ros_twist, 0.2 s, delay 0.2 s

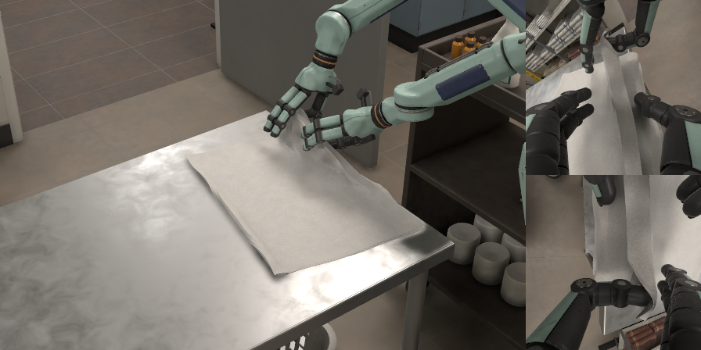R 708 -412 19, 27 27 -92, 66 65 38, 35, tips 0 33 128, 15 91 178, -15 91 178. L 641 -314 48, 74 -26 -62, -62 -61 -48, 70, tips 0 47 177, 15 -46 178, -15 -46 178. Camera 483 1478 1191, 14 -81 -57, -99 -17 0

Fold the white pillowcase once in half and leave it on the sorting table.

right_twist: {linear: {x: 0.000, y: 0.000, z: 0.000}, angular: {x: 0.00, y: 0.00, z: 0.00}}
right_gripper: {position: 0.036}
right_thumb: {thumb_x: 0.000, thumb_y: 0.000, thumb_z: 0.000}
right_index: {index_x: 0.000, index_y: 0.000, index_z: 0.000}
right_middle: {middle_x: 0.000, middle_y: 0.000, middle_z: 0.000}
left_twist: {linear: {x: 0.030, y: 0.026, z: 0.006}, angular: {x: 0.00, y: 0.00, z: 0.00}}
left_gripper: {position: 0.070}
left_thumb: {thumb_x: 0.000, thumb_y: 0.000, thumb_z: 0.000}
left_index: {index_x: 0.000, index_y: 0.000, index_z: 0.000}
left_middle: {middle_x: 0.000, middle_y: 0.000, middle_z: 0.000}
